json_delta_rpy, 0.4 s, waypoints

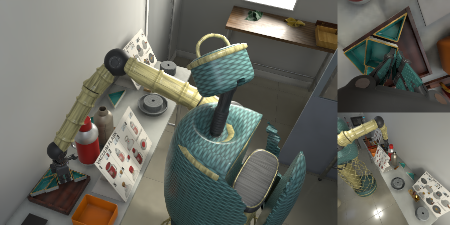R 667 208 86, 2 -1 -100, -87 50 -2, 3. Base. Camera -134 685 1388, 35 -64 -69, -83 -55 9

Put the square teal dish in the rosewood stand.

{"arm": {"position": {"x": 1.7, "y": -2.2, "z": -10.2}, "rotation": {"roll": 0.0, "pitch": -0.1, "yaw": 0.0}, "grip": 0.00}, "base": {"forward": 0.1, "left": 0.0, "turn_left": 0.0}}
